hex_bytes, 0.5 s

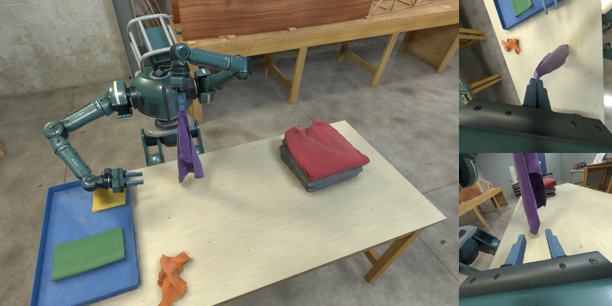R -411 978 830, 92 21 32, 32 0 -95, 40. L -186 643 913, -1 91 -42, 19 41 89, 2. Base. Camera 1938, 0 70 71, 100 0 0

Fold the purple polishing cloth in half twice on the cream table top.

82485E97F8498327FDA2F800800800800800800FFF800800800
